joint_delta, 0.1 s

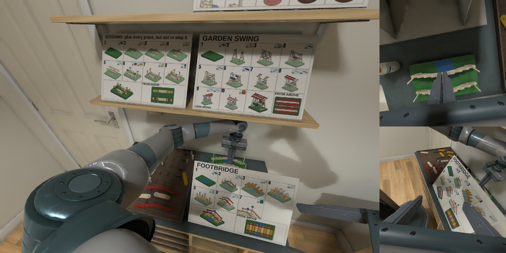R joints 53 44 -41 142 -88 78 -4, 392 -62 344, -1 71 -71, 100 1 0, 113. L joints 61 31 -64 75 -111 95 -114, 678 239 92, -8 -5 -100, -46 89 0, 3. Torso joints 827. Base. Head 42 36. Camera 120 58 747, 60 54 -59, 67 -74 0

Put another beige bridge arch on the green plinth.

R501500500500500500500500 L500499499497497497499497 B500500500
